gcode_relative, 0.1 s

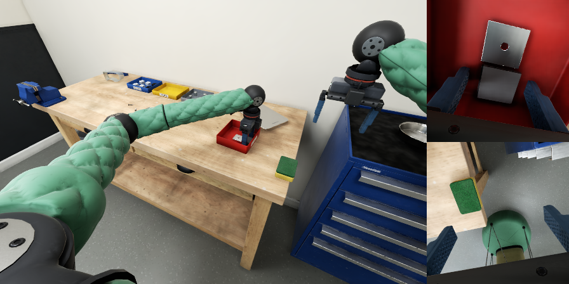R 720 -69 243, 0 0 -100, 0 -100 0, 110. L 816 214 16, 0 0 -100, 100 -6 0, 70. Camera 142 41 546, 69 36 -63, 46 -89 0

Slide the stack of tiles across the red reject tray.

T2 G91 G1 X0.0 Y0.0 Z0.0 A0.0 B0.0 C0.0 S30.0
